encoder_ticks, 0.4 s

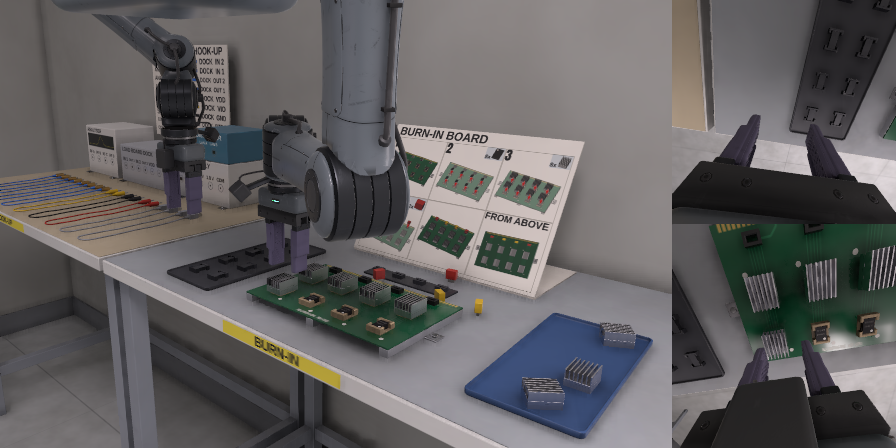R joints 0 3 -61 99 13 -97 49, 244 75 76, 0 1 -100, 0 -100 -1, 46. L joints 76 80 -122 126 -51 -27 -53, 240 371 123, 0 0 -100, 0 -100 0, 60. Torso joints 629. Base. Camera -408 -631 403, 71 65 -26, 68 -74 1
2050,2079,1350,3177,2196,947,2600,46,2911,2959,655,3480,1471,1741,1442,60,629,0,0,2048

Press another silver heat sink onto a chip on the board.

1978,2161,1465,3292,2182,936,2502,46,2911,2959,655,3480,1471,1741,1442,60,629,0,0,2048
